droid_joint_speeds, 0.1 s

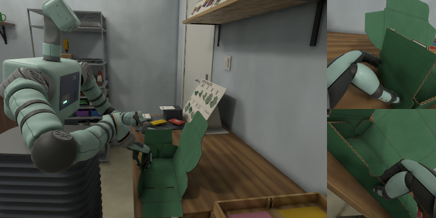R joints 55 61 -69 134 52 -92 108, 415 -151 845, 2 1 -100, 99 14 3, 0, tips 13 31 104, 17 41 104, 3 41 104. L joints 23 30 -36 113 36 -44 90, 466 13 849, 7 -84 -54, -100 -7 -2, 79, tips 13 5 104, 18 -88 104, 4 -87 105. Torso joints 230. Camera 490 -896 1276, 0 96 -27, 100 1 2

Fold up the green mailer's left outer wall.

[0.00, 0.00, 0.00, 0.00, 0.00, 0.00, 0.00, 0.99, 0.000, 0.000, 0.000, 0.000, 0.000, 0.000, 0.000, 0.000, 0.000, 0.04, 0.18, -0.08, 0.04, -0.05, 0.30, -0.30, 0.15, 0.000, 0.000, 0.000, -0.007, 0.022, 0.007, 0.000, 0.027, 0.000, 0.000]
